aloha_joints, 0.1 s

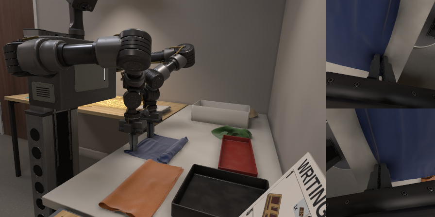R joints 99 -8 -114 121 -66 -8 126, 344 -7 793, 6 0 -100, 100 0 6, 3. L joints 100 16 -124 140 -63 -19 117, 337 172 793, 6 0 -100, -100 0 -6, 7. Torso joints 655. Base. Camera 769 -762 1161, -36 91 -22, 92 38 5
[1.752, 0.286, -2.165, 2.450, -1.101, -0.337, 2.047, 0.06, 1.721, -0.133, -1.997, 2.111, -1.148, -0.142, 2.194, 0.03, 0.655, 0.000, 0.000, 0.000]

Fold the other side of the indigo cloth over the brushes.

[1.748, 0.272, -2.180, 2.447, -1.103, -0.369, 2.057, 0.07, 1.720, -0.142, -2.005, 2.105, -1.153, -0.158, 2.197, 0.00, 0.655, 0.000, 0.000, 0.000]
